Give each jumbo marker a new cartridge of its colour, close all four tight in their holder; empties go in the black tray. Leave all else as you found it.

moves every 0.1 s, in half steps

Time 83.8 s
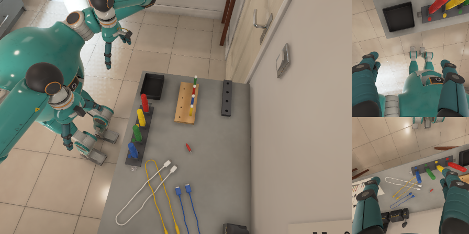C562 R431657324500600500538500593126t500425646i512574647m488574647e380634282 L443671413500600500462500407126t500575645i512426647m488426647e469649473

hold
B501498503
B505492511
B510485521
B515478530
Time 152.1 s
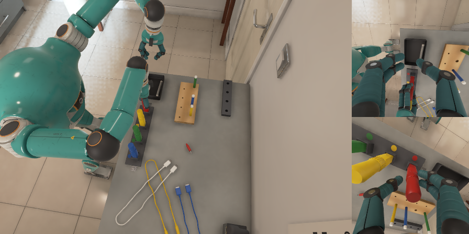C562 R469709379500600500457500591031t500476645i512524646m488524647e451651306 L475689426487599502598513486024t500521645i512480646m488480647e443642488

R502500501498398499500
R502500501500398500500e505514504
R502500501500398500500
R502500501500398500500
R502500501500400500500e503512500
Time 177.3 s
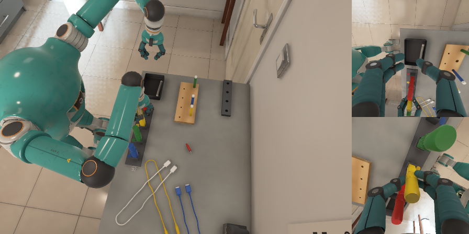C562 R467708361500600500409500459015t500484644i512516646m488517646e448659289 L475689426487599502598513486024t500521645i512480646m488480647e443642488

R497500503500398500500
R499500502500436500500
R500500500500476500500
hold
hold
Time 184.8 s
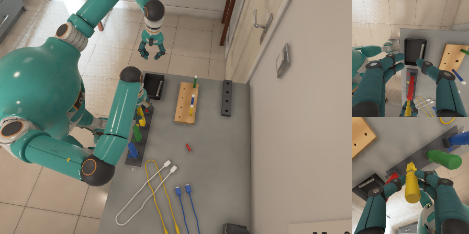C562 R466703361500600500440500420016t500484645i512517646m488517646e448658290 L475689426487599502598513486024t500521645i512480646m488480647e443642488

hold
hold
R503474500
R503450500
R499442492500502500500
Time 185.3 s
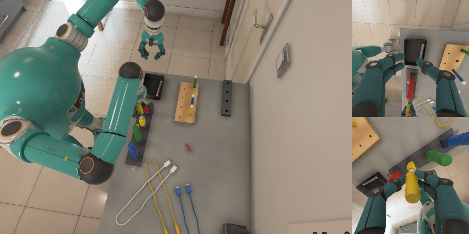C562 R467696361500600500439500421016t500484645i512517646m488517646e448655291 L475689426487599502598513486024t500521645i512480646m488480647e443642488

R495448478500504500500
R491464447498510499500
R486482415500518500500
R483496397500522500500e449502410
R482504391500522500500i500485494m500482493e439500410
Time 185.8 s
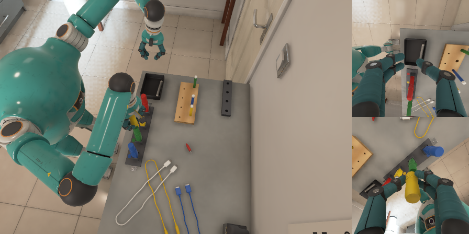C562 R463689341501600500429501430016t500484645i512517646m488517646e439652276 L475689426487599502598513486024t500521645i512480646m488480647e443642488

R482506391499522502500
R483504397499522502500
R487504418499518502500
R494500444500512500500 L500500497
R499500473 L498500478
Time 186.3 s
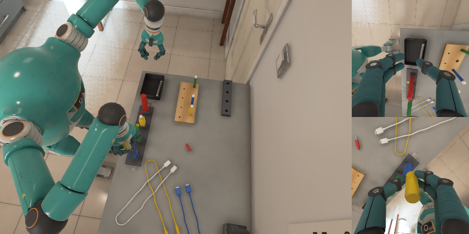C562 R460690319500600501418501443016t500484645i512517646m488517646e423654258 L475689426487599502598513486024t500521645i512480646m488480647e443642488

R501500493 L496500453
L492502427
R500500500 L487504408
L485504398
L483504397e538480420
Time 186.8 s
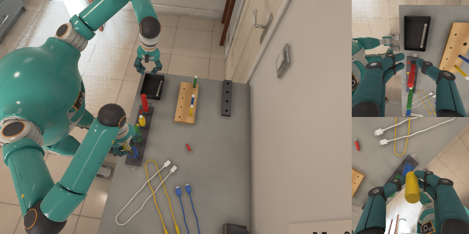C562 R460690319500600500418500442016t500484645i512517646m488517646e423654258 L472690403487599502598513486024t500521645i512480646m488480647e453639474

L483504397e532480418
L486502396e529484416
L487502395
L489502396
L487504398
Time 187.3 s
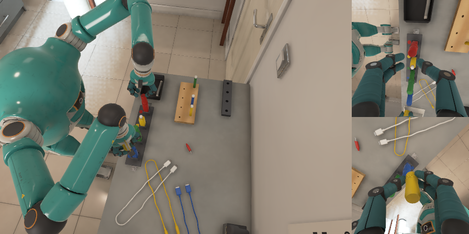C562 R460690319500600500418500442016t500484645i512517646m488517646e423654258 L468690374487599502598513486024t500521645i512480646m488480647e461635449

L487508405
L489524427
L492542453
L496562479
L499572494e511524496
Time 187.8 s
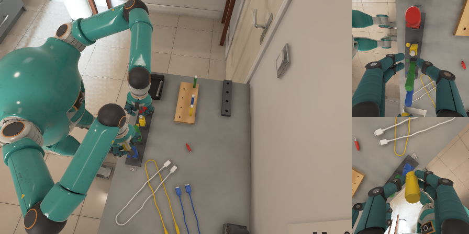C562 R460690319500600500418500442016t500484645i512517646m488517646e423654258 L466701360487599502598513486024t500521645i512480646m488480647e464639433

L500562500
L500542500
L499522502
hold
hold
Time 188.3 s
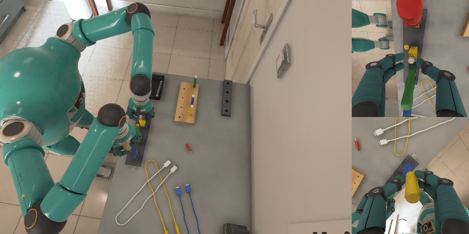C562 R460690319500600500418500442016t500484645i512517646m488517646e423654258 L466709360487599502598513486024t500521645i512480646m488480647e466643433

hold
L503500497t500495500i500505500m500505500
L505500494
Rt500519492 Lt500495500m500505500
Lt500495500i500505500m500505500
Lt500495500i500505500m500505500
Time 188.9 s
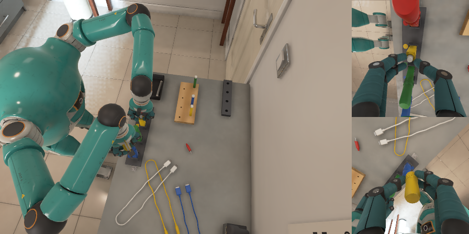C562 R460690319500600500418500442016t500484645i512517646m488517646e423654258 L466709359487599502598513486013t500515645i512485646m488485647e466643432

Lt500495500i500505500m500505500
Lt500495500i500505500m500505500
Lt500501500i500500499m500505500
L500498500m500506500
Lt500497499i500503499m500501499
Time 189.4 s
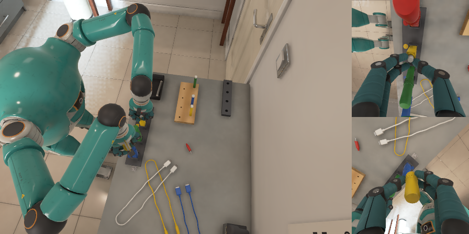C562 R460690319500600500418500442016t500484645i512517646m488517646e423654258 L466709359487599502598513486006t500513646i512487646m488493647e466643432

L501498498t500492497i500506499m500503498
L501498498t500488496i500509498m500505497
Rt500518492i500486494m500483493 L498492499t500489495i500511496m500506497
L498488499t500491496i500512495m500504498
L500484500i500513495
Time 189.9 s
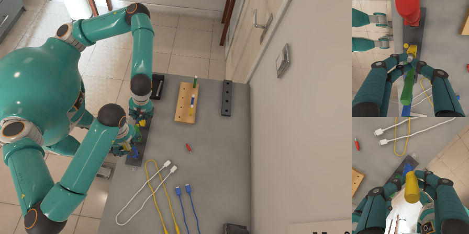C562 R460690319500600500418500442016t500484645i512516646m488517646e423654258 L466708359487599502598513486000t500509645i512487647m488498644e466642432

Rt500516494i500488495m500485494 L500482500
Rt500513495i500490496m500487495 L500488500
hold
hold
L500476500
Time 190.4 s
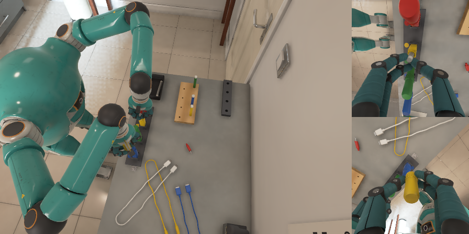C562 R460690319500600500418500442016t500483645i512516646m488517646e423654258 L466705359487599502598513486000t500509645i512487647m488498644e465641432

L500448500
L503420500
L504406501
L509412505
L517432511
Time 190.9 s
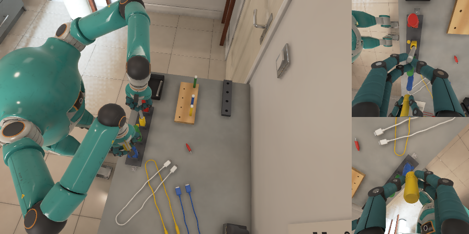C562 R460690319500600500418500442016t500483645i512516646m488517646e423654258 L467685359487599502598513486000t500509645i512487647m488498644e461633432

L536460529
L554484548498500499500
L549498573493500499500e502508571
L534506592486500502500e496514604
L517516601476500504500e487528634
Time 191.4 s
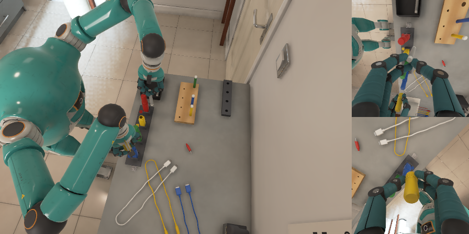C562 R460690319500600500418500442016t500483645i512516646m488517646e423654258 L478680375487599496598512485000t500509645i512487647m488498644e461634447

L503528602467500506500e475542649
L492542599455500508500
L483554594448500507500t500493497i500514494
L479560593444500509500
L479564593443500510500
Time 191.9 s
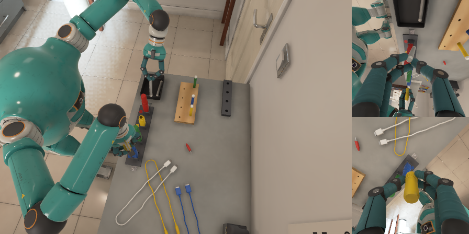C562 R460690319500600500418500442016t500483645i512516646m488517646e423654258 L475692400481587455597511480000t500509645i512488647m488498644e446650489

L480564592443500510500
L480564592444500509500
L482566586449500505500
L484568574455500505500
L490570548469500503500
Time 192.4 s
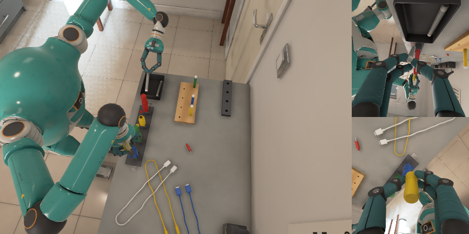C562 R460690319500600500418500442016t500483645i512516646m488517646e423654258 L470709423476553419597507476000t500509645i512488647m488498644e423658508

L497568523483500502500
L498558506
L497544503
L499524502
hold
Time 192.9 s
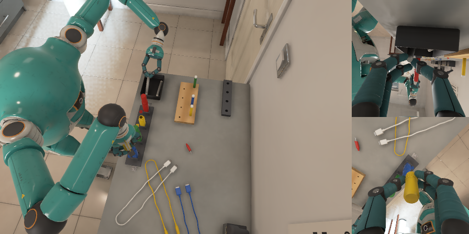C562 R460690319500600500418500442016t500483645i512516646m488517646e423654258 L469722426475547415597506475000t500509645i512488647m488498644e425662507

hold
L498500499
Lt500495498i500511496
L500498500t500498500i500504499m500501500
Lt500501500i500499500m500499500
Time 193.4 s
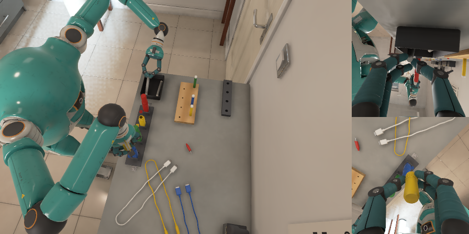C562 R460690319500600500418500442016t500483645i512516646m488517646e423654258 L469723426475547415597506475000t500510645i512487647m488498644e425662507

Lt500502500i500498500m500497500
L500494500t500503499i500497499m500496500
L498478499510500498500t500504499i500496499m500495500
L498458496521500496500t500509500i500492500m500487502
L505438491531500497500i500495500m500486502
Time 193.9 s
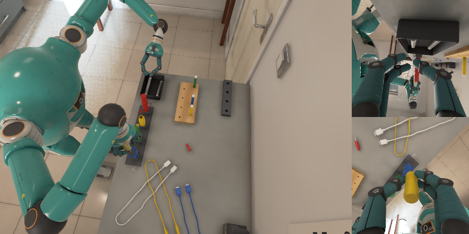C562 R460690319500600500418500442016t500483645i512516646m488517646e423654258 L469718426476554419597507476011t500515645i512482647m488492644e423659508

L514430483538502497500t500506501m500489502
L530444465538500494500m500494501e542488477
L549462449536500493500m500497501e568490463
L561474436534500496500
L566484427534500496500
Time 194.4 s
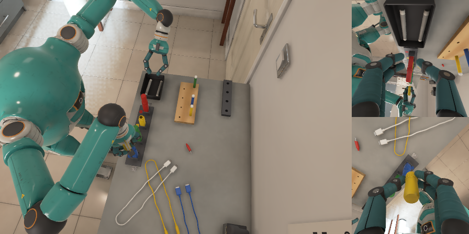C562 R460690319500600500418500442016t500483645i512516646m488517646e423654258 L479705416479579442597510478024t500521646i512479647m488481646e436656500

L570486426532500495500m500499500
L571486424532498495500
L573488422532498495500
L573490422532500495500
L573490422532500495500
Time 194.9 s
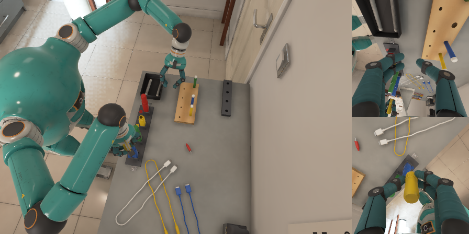C562 R460690319500600500418500442016t500483645i512516646m488517646e423654258 L499702396482593469597513482024t500521646i512479647m488480646e461653470

L571490424532500492500e547474353
L568490431529500493500
L562490439528500494500
L553500447524500496500
L544510455519500495500
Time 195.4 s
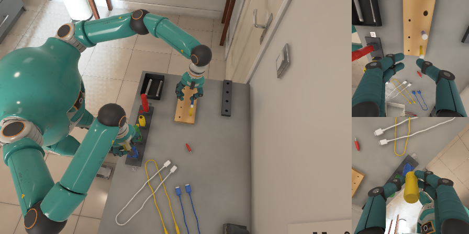C562 R460690319500600500418500442016t500483645i512516646m488517646e423654258 L516699378486599495598513485024t500521646i512479647m488480646e469650430

L532526469514500496500
L518546484507502498500
L508554496
L504546501
L503530500
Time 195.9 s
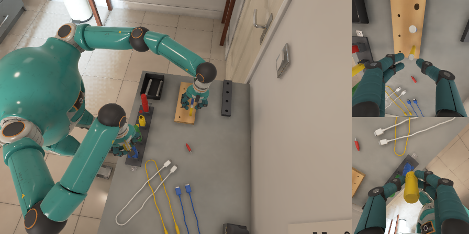C562 R460690319500600500418500442016t500483645i512516646m488517646e423654258 L521710374487599502598513485024t500521646i512479647m488480646e469657417

hold
L498502499
hold
hold
Lt500491499i500507499m500499500
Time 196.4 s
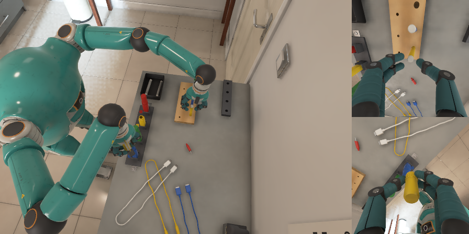C562 R460690319500600500418500442016t500483645i512516646m488517646e423654258 L521712374488599502598512486024t500521646i512479647m488480646e469658418

Lt500487495i500510497
Lt500487495i500510497
Lt500488495i500510496
Lt500490496i500509496
Lt500491497i500510496
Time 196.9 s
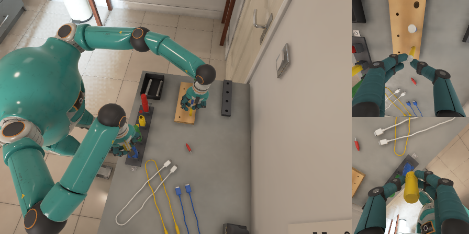C562 R460690319500600500418500442016t500483645i512516646m488517646e423654258 L521712374488599502598512485008t500508642i512487645m488479646e469658418

Lt500493498
hold
hold
hold
L500496500
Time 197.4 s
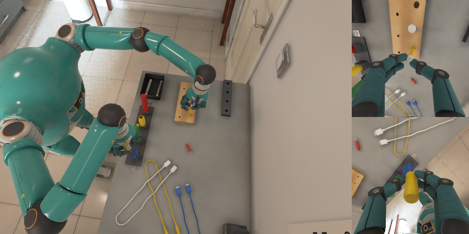C562 R460690319500600500418500442016t500483645i512516646m488517646e423654258 L521712374488599502598512486007t500507642i512487645m488479646e469658418

L500488500
L500476500
L500466500
Rt500514495i500491497 L500458500
L500458500
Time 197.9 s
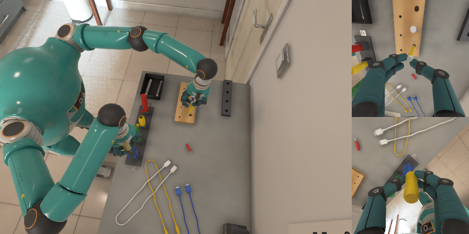C562 R460690319500600500418500442016t500483645i512516646m488517646e423654258 L521703374488599501598512486007t500507642i512487645m488479646e468655416

L500474500
hold
L500500500
Rt500513495m500488496
L497496500
Ri500492497 L487482500
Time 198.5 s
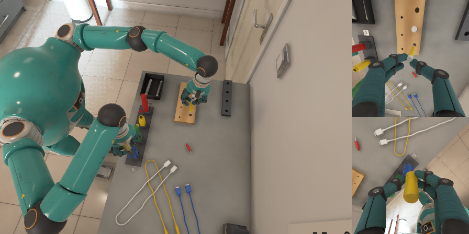C562 R460690319500600500418500442016t500483646i512516646m488517646e423654258 L520700374488599502598512486007t500507642i512487645m488479646e467654415

L472462500499498502500
L448444497
Rm500489496 L428436491497500503500
L414442482
L408456477
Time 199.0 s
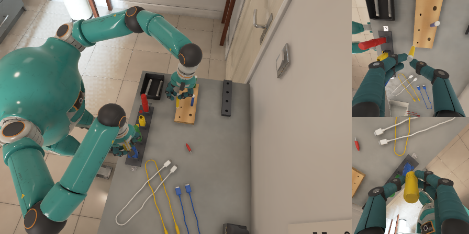C562 R460690319500600500418500442017t500483646i512517646m488517646e423654258 L503686371487599500598513486007t500507642i512487645m488479646e466643427

L403472471499500502500
L400482465e487468520
L400488465
L405492468
L413498471
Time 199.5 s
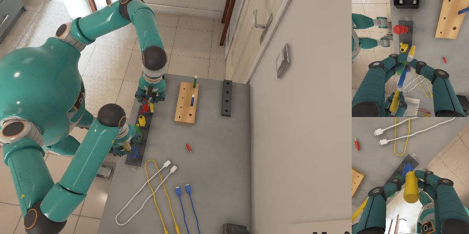C562 R460690319500600500418500442017t500483646i512517646m488517646e423654258 L476682362487599500598513486007t500507642i512487645m488479646e462635433

L422506476
L449514484
L476520491
L493516497
hold
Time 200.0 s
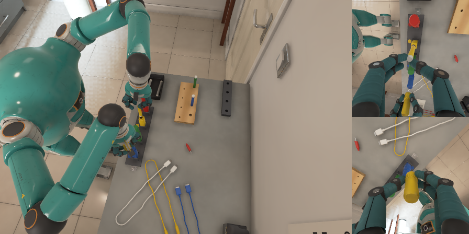C562 R460690319500600500418500442017t500483646i512517646m488517646e423654258 L467685359486599500598514486007t500507642i512487645m488479646e462634433

hold
hold
L500502500
L500506497
L500510497
L500512497
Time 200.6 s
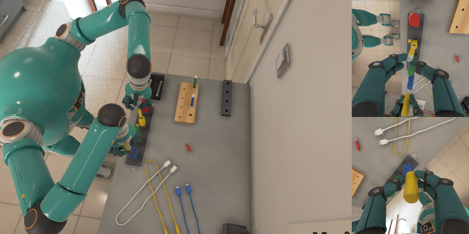C562 R460690319500600500418500442017t500483646i512517646m488517646e423654258 L466687359486599500598514486007t500507642i512487645m488479646e462635433

L500512500
L500512500
L501512498
L500512500
L500508500
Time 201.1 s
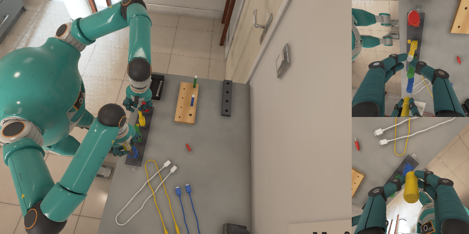C562 R460690319500600500418500442017t500483646i512517646m488517646e423654258 L466690359486599500598514486007t500507642i512487645m488479646e463636433

hold
hold
L500516500
L500536500
L500552500
